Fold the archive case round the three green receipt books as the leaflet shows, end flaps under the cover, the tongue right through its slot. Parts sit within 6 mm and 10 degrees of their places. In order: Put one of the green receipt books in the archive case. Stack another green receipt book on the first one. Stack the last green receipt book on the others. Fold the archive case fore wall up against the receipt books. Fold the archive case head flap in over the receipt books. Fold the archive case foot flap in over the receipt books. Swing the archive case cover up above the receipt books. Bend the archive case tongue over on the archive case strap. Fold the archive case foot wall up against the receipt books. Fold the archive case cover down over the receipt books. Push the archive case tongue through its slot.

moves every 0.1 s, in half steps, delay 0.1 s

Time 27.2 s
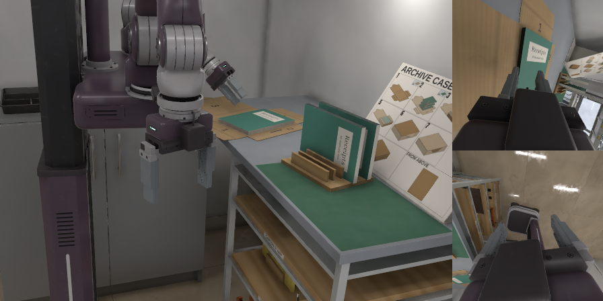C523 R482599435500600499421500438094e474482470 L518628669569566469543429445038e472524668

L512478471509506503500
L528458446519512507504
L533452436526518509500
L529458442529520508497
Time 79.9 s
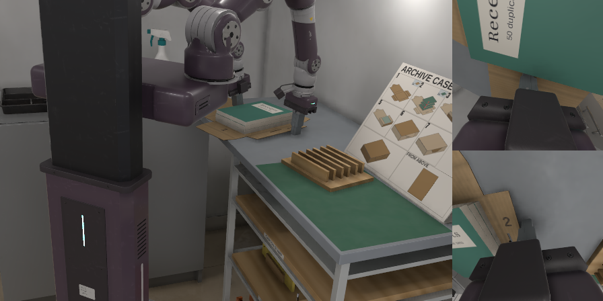C523 R561642629496600506563507422000e542523602 L518641674516598512424520439000e468538635

R495484510503500503500
R497480509505500503500
R495480512507502504500
R491478513508502506500
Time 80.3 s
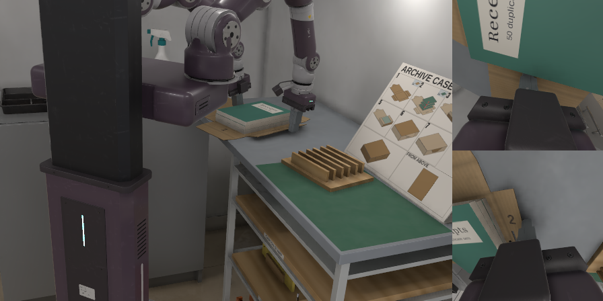C523 R560639630494600507563509423000e541521602 L518641674516598512424520439000e468538635

R491478517511500509500
R485478521517500514500
R483480526523500516500
R479482527523502516500
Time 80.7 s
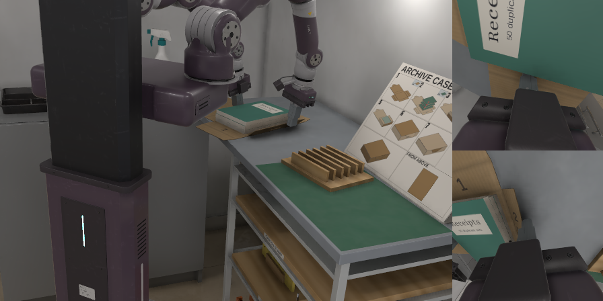C523 R558635633488598515562519424000e541519599 L518641674516598513424520439000e468539635

R479486527519502515500e510500493
R479490527514500511500e505502503
R485494521e500500506 Le502512501
R505486494497500497500
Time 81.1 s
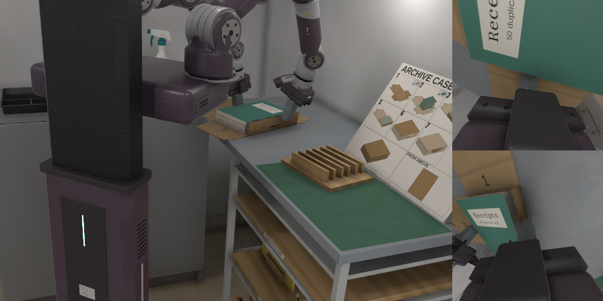C523 R554633639478593528558536427000e542518598 L518641674516598512424520439000e468538635

R525478472489500493500
R522482475
R509494489
R501498498
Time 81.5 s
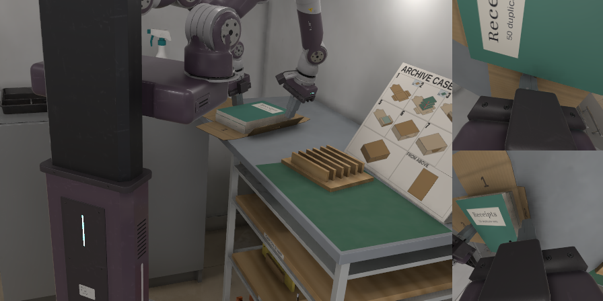C523 R556630636481595525559531426000e542515597 L518641674516598512424520439000e468538635

hold
hold
hold
R507490517500516500500 L489486499
R513482531502532499500 L479460494
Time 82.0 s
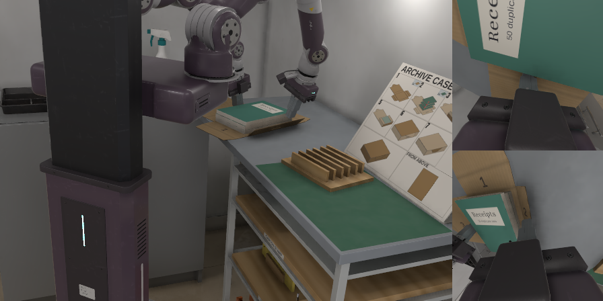C523 R557630635481595525560531426000e543515596 L518641674516598512424520439000e468538635

R515476537501540498500 L456458471497500503500
R512476534502540499500 L432474445495500506500
R514476533502540499500 L419484432496500507500
R518480534502540499500 L416490429494500508500
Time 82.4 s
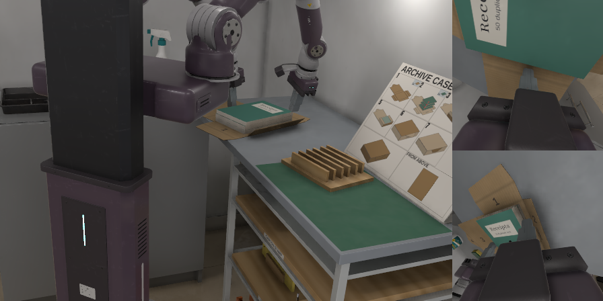C523 R560626643488595529538531413000e540513597 L510635669514598511423517438000e465526634

R523484537504538499500 L421492430492500509500
R524486539504538499500 L427492428492500509500
R524486539504540499500 L447496420491500511500
R521488536502540499500 L470502411489500514500
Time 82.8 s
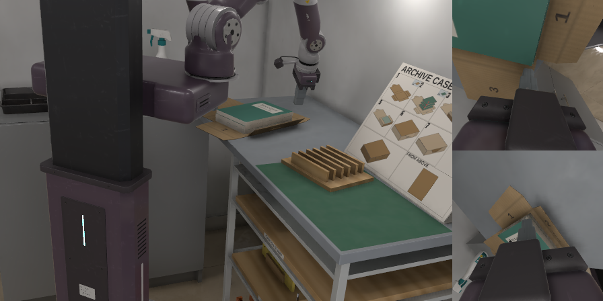C523 R565622651497594533512533406000e539513600 L493633654509599507423511438000e462515629

R520490538501540498500 L487500400488500516500
R520496540501540498500 L498496394486500517500
R518496541504540499500 L500496394486500517500
R518496541504538499500 L501502398486500517500
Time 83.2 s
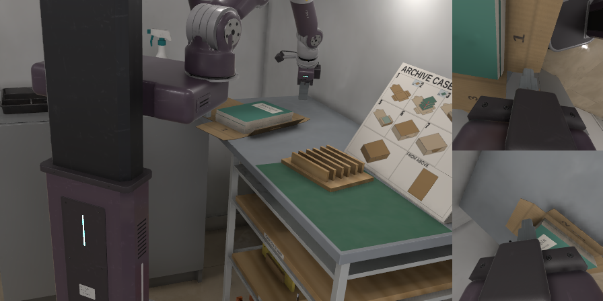C523 R570621659508594533484533407000e537515603 L490633634499600499422498437000e466512620

R520500540504540499500 L508514406487500514500
R520506538502540499500 L515522423490500509500
R518514534502540499500 L511516453
R515520531502540499500
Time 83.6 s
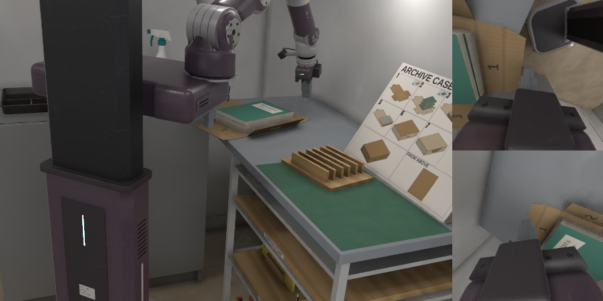C523 R575622667517594531458535416000e535520608 L492636615489599492423486438000e472515610

R511526524503540497500
R507532517503540497500
R505544511504534499500 L497498497
R507552508502528499500
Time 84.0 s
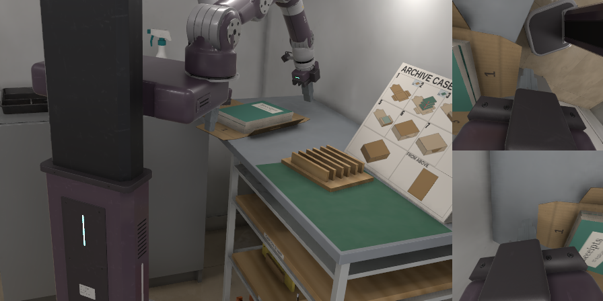C523 R578627673526593526436536432000e534529613 L493637613488599491423485438000e473515609

R503536503502518499500
R498514501
R495500497
hold
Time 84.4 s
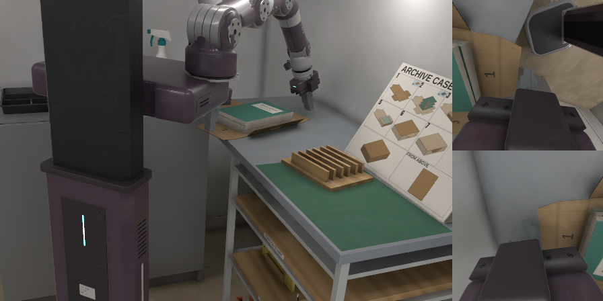C523 R579635675529593523427537442000e534538615 L493637613488599491423485438000e473515609

hold
hold
hold
hold
R498520494 L501522498
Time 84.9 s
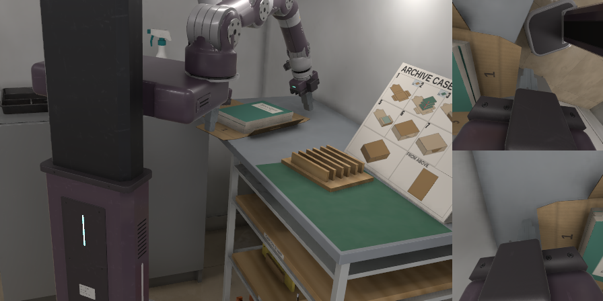C523 R579635674529593523427537442000e534537615 L493637613488599491423485438000e473515609

R499540490 L505544496
R497538490 L503538497
R496520495 L501516498
R493508496 L502504501
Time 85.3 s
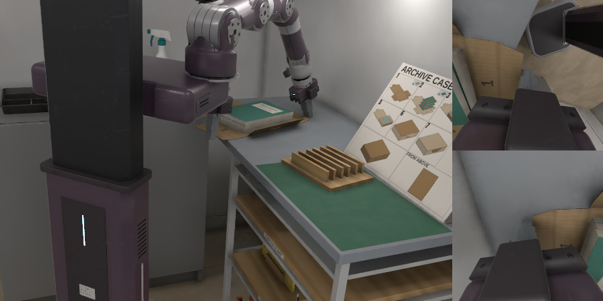C523 R579641673529593523428537442000e534542615 L494643613488599491423485438000e476521609

R489510493498500501500 L506502505
R487510491 L509500508
R482510489 L506498507
R482508489 L504496505
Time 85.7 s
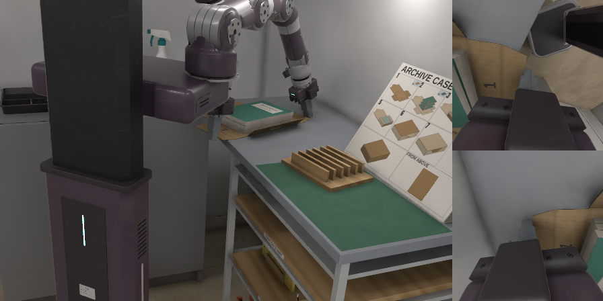C523 R579641673530592524428539442000e534541615 L495644614488599491423485438000e476523610

R482504489 L501494504
R485502490 L501492502
R485500490 L501490502
R487492491 L502486501
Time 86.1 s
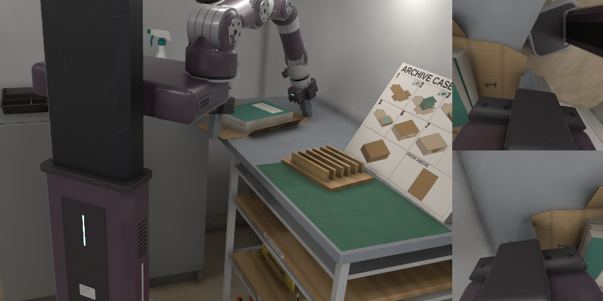C523 R578641673530592524428539442000e534540615 L495643614488599490423484438000e476522610

R487484491 L505480503
R489476491 L508472506
R486476489 L511466507
R484474488 L513464509
